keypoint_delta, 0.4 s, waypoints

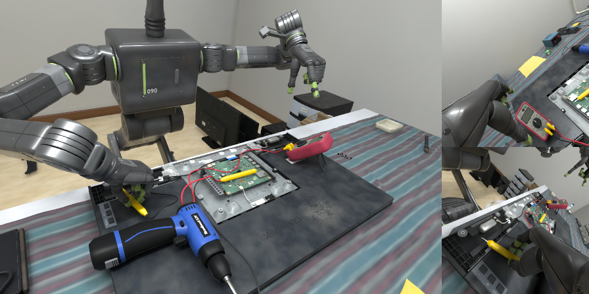R -170 425 429, 0 100 0, 68 0 74, 8, tips 15 33 124, 24 57 125, 6 57 125, -10 42 56, -22 42 51. L 263 226 709, 10 97 -24, -39 26 89, 69, tips 15 12 123, 15 -101 125, 6 -43 74, -10 -40 66, -21 -39 60. Camera 477, 4 53 85, 100 -8 0

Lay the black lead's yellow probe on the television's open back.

R501507499506501506494501494t502514496i499493497m500494497r500499501l500500500 L500500500499501504502499496t500501499i500496499m500500499r500500499l500500501
